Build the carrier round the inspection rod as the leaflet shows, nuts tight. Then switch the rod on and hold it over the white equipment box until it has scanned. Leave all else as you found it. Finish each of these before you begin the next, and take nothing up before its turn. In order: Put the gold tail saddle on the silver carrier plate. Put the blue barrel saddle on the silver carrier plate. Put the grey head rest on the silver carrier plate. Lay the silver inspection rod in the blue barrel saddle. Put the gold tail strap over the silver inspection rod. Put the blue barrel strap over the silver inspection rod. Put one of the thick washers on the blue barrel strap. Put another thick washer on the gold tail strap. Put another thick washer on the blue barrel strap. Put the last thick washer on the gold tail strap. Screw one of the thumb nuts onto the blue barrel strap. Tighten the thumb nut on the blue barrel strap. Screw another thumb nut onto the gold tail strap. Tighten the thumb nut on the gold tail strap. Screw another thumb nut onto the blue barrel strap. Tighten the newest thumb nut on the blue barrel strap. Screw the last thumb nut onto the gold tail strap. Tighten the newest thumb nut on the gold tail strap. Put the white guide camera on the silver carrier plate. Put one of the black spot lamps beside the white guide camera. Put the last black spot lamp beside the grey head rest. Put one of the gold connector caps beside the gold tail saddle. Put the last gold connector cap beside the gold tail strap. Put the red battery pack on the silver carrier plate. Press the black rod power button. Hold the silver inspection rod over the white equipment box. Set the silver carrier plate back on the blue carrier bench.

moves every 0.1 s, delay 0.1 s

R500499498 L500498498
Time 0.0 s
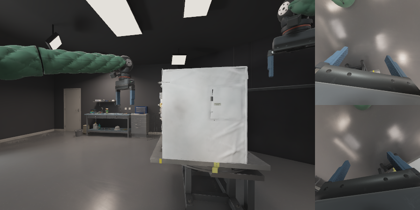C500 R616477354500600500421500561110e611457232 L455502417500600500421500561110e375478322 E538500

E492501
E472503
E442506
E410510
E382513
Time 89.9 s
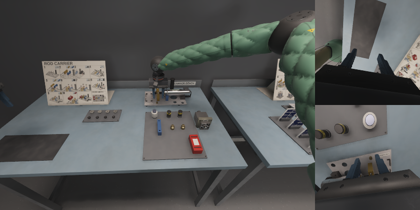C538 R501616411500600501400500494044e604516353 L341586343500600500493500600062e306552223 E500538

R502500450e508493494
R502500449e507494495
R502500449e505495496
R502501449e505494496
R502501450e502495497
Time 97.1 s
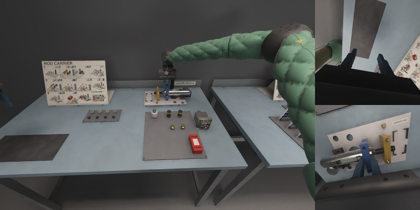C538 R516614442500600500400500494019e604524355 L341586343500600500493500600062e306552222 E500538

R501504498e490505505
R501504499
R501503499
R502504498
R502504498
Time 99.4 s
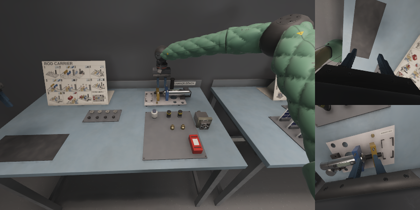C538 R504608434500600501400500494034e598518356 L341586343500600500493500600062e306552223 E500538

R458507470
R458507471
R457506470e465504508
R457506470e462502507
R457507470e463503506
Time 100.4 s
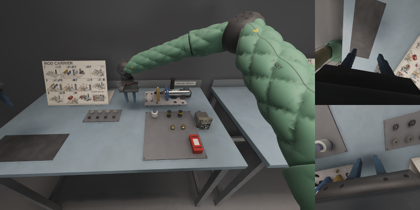C538 R456618402501600500400501494034e567517360 L342586343500600500493500600062e306552223 E500538

R457506471
R459507471
R468509477
R482513487
R494512494
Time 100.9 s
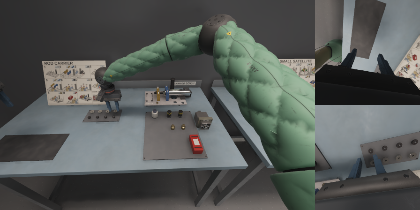C538 R434623388501600500400501494034e549519360 L342586343500600500493500600062e307552223 E500538

hold
R501499499
hold
hold
R501498499500501500500
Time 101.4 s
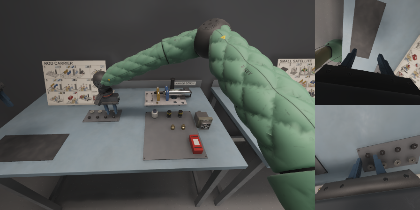C538 R432626386500600500400500494034e547521360 L342586343500600500493500600062e307552223 E500538

R501500500
R501507501e491509501
R501515501
R501518501
R501517500
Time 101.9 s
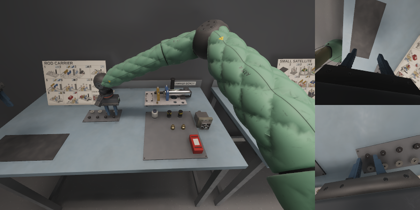C538 R432630387500600500400500495034e545522361 L342586343500600500493500600062e307552223 E500538

R501510499
hold
R501498499
R501498499500500500466
hold
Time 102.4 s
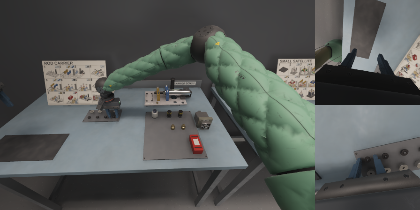C538 R432635387500600500400500495034e545525361 L342586343500600500493500600062e307552223 E500538

hold
hold
hold
hold
R501489499
R502477500
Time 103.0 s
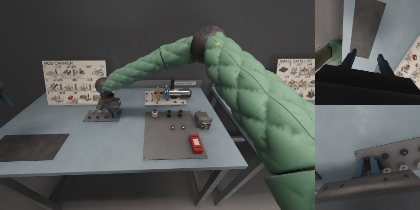C538 R432635388501600500400501495017e545525361 L342586343500600500493500600062e307552223 E500538

R507465503
R515460508e511485497
R527466517e519487498
R536478525
R541488530
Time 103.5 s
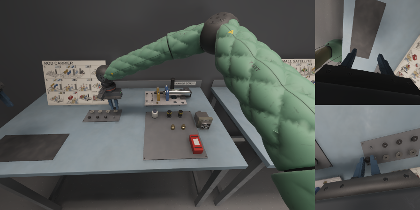C538 R438619392500600500400500495017e553516360 L342586343500600500493500600062e307552223 E500538

R543491532
R543493531
R543492530e524504500
R542492528
R543491530501500500500
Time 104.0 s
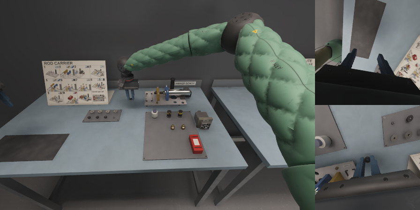C538 R460615409500600500400500495017e570517360 L342586343500600500493500600062e306552223 E500538

R542493530
R543493531e519509500
R542493530e515508500
R543492531e515509500
R543492530e513511501
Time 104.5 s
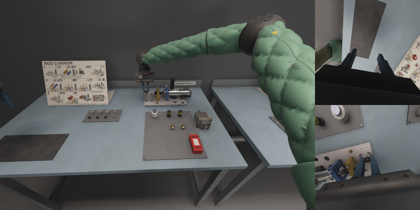C538 R483611426500600500400500495017e585518359 L342586343500600500493500600062e306552223 E500538

R542492529e511511501
R543493531e510511500
R542493530e506512502
R541494528e505513502
R537497525e502513503
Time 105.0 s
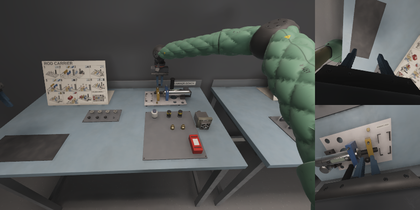C538 R505608443500600500400500495017e595521357 L341586343500600500493500600062e306552223 E500538

R524506517e497516505
R512512507e494516506
R504509501e492512505
Re492508504
hold
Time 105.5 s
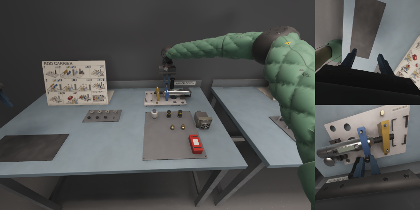C538 R516611451500600500400500495017e598525357 L341586343500600500493500600062e306552222 E500538

hold
R501499499500499501500
R501501499
R501503499
R501504499
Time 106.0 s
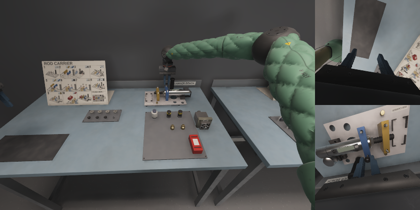C538 R516612451500600500400500494017e598526358 L341586343500600500493500600062e306552223 E500538

R501504499500501500500
R501503498
R501503498500500500500
R501503499
R501504499
